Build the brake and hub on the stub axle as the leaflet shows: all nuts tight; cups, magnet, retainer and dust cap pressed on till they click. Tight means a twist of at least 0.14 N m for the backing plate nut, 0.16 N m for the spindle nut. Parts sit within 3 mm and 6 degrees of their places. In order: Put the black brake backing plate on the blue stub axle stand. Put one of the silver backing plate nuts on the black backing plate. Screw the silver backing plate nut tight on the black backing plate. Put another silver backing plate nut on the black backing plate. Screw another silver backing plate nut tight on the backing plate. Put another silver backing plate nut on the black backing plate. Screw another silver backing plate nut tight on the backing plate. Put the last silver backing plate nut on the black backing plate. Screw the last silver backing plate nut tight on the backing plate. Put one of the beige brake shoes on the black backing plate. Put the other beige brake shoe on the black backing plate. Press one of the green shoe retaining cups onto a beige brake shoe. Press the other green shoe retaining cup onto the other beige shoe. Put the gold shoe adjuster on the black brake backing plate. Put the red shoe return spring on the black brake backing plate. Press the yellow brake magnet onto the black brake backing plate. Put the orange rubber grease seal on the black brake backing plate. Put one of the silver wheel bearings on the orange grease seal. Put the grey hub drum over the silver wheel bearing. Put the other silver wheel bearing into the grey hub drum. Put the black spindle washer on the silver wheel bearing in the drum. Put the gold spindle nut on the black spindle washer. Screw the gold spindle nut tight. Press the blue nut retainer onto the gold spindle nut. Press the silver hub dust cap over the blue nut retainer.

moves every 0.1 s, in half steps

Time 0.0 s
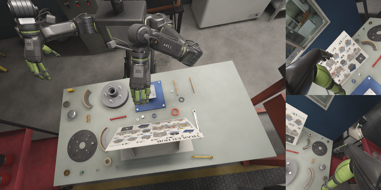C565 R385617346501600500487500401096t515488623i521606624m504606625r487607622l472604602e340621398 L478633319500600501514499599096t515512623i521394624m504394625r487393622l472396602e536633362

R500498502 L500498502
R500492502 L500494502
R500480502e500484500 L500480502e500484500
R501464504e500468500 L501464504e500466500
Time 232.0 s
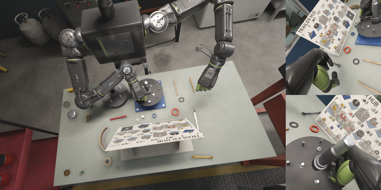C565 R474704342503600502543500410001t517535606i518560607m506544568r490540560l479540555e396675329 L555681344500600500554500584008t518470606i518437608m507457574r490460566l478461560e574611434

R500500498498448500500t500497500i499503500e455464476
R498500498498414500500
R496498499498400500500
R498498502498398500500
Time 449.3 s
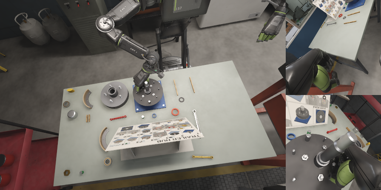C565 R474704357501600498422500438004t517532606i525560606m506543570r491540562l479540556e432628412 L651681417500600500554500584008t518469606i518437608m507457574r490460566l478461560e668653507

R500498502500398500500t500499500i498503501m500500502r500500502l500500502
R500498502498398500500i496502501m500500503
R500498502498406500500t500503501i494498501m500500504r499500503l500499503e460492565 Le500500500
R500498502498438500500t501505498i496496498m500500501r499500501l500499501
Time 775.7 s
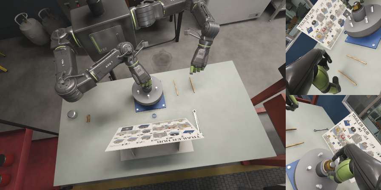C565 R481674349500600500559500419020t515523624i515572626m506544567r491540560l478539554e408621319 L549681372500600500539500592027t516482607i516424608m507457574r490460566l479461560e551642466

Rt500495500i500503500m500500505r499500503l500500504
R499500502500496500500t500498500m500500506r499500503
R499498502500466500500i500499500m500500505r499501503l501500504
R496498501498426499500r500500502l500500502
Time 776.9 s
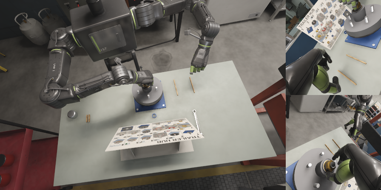C565 R481674349500600500586501551024t515519624i515575626m506543574r490540566l479539560e388626314 L550681372500600500539500592027t516482607i516424608m507457574r490460566l479461560e551642467

R496500501498412499500
R496500501498402499500t500503500i500496500
R497498503498424499500t500505500i500494500
R499500504500464500500t500505500i500494500
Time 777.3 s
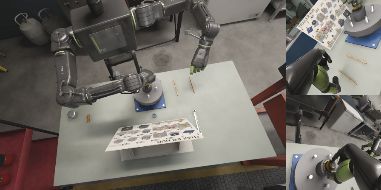C565 R481674350500600500543500590019t515523624i515571626m506543574r490540566l479539560e399635316 L550681372500600500539500592027t516482607i516424608m507457574r490460566l479461560e551642467

R498498501500522500500t500505500i500495500
R496498499500572500500t500503499i500495499
R496496499500592500500t502518495i503481494m500500498r500500498l500500498e439452486
R496496501502588499500t503528490i505469488m500500497r500500497l501500497 Le500498500
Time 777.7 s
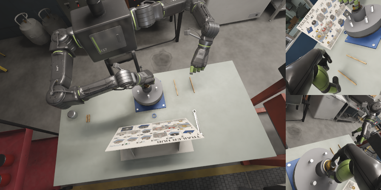C565 R481675349500600500581501558014t515527624i515569626m506544573r490540565l478539559e392631314 L549681372500600500539500592027t516482607i516424608m507457574r490460566l479461560e551643467

R498496501502582499500m500500497r500500497
R498494501501578498500m500500497r500500497l501501497e487464500
R498494501501578498500t504525492m500500497r500500497e502496501
R498494501502580501500t504523492i502474490m500500497r500500497l500500498
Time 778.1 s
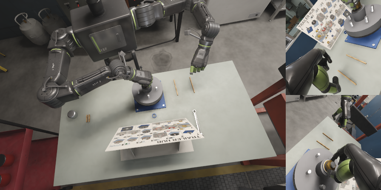C565 R481675349500600500600500503013t514527624i517568625m506544569r490540561l479540555e387624314 L550681372500600500539500592027t516482607i516424608m507457574r490460566l479461560e551642467

R497496503502586501500t504521494i502476492m500500497r500500497l500500498
R497496503502592501500t503518495i501479493m500500497l500500498
R497496503502600501500t502515496i501481494m500500497r500501497l500501498
R497496503502608501500t502513497i501484496m500500497
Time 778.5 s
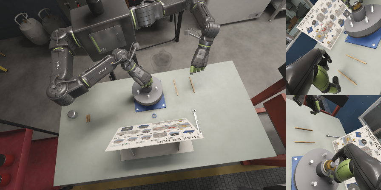C565 R481674349500600501578500438014t516527624i515568625m506544565r490541558l479541553e398623316 L550681372500600500539500592027t516482607i516424608m507457574r490460566l479461560e551642467

R498496501500582500500t501506499i502492499m500500499r500500499e580488524
Rt499500500i502500500m500500502r500499502l500499501
R495498503499480502500t500499500i501503500
R495498503499432502500t500497500i501505500r500500501
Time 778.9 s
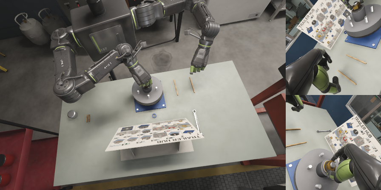C565 R481674349500600500570500429017t515525624i516570626m506544566r490540559l478540553e405622318 L550681372500600500539500592027t516482607i516424608m507457574r490460566l479461560e551642466

R496498501498406501500t500494500i500506500m500500503r500500502l500500502
R496498501498402499500i499504500m500500505e429498487
R498498501499406498500t500497500i499501500m500500506
R498498501499412498500r500500502l500500502e459496496
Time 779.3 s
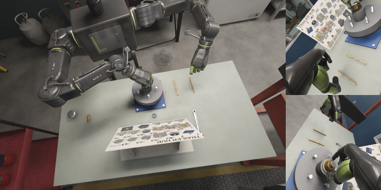C565 R481674349499600500600500491024t515520624i516574626m506543572r490540561l478540555e390622314 L550681372500600500539500592027t516482607i516424608m507457574r490460566l479461560e551642466

R499498502499420498500i499500500m500500503
R498498499499422498500r500500502
R498498499500422500500r500500502l500500502e509540498 Le501500498
R498500499500420500500r500500502e529564502
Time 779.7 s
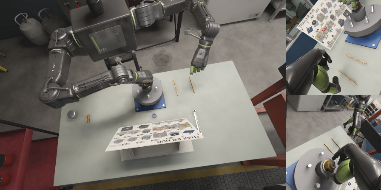C565 R481674349499600500588501548024t515519624i515574626m506543574r490540563l478540558e388626314 L550681372500600500539500592027t516482607i516424608m507457574r490460566l479461560e551642467

R498500501498412499500r500500502
R495500503498402499500r500500502l501499502
R497500503498418499500t500505500i500494500
R497500503500456500500
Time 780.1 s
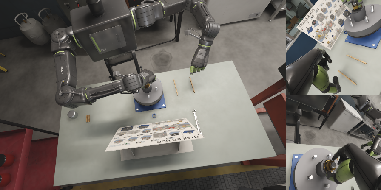C565 R481674350500600500544500590020t515522624i515572626m506543574r490540566l479539560e399635316 L550681372500600500539500592027t516482607i516424608m507457574r490460566l479461560e551642467

R498498501500510500500t500505500i500493500
R496496499500564500500t500504500
R496496499500590500500t501511498i502487497m500500499r500500499l500500499e443458487
R496496501501590498500t502523493i504474491m500500497r500500497l500500497 Le500500500
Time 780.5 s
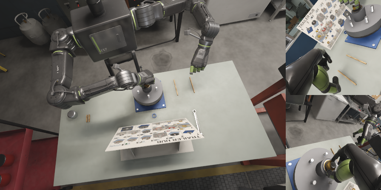C565 R481674349499600500579501561015t515526624i515569626m507543573r490540565l479539559e392632315 L549681372500600500539500592027t516482607i516424608m507457574r490460566l479461560e551643466

R498496501501584498500t502525492i504470489l501500497
R498496501502578499500t502518494i503476492m500500497r500500497e484464499
R498496501502578499500t502515496i504480494m500500497r500500497l501501497e496496499
R498496501502578499500t501511497i503484495m500500497
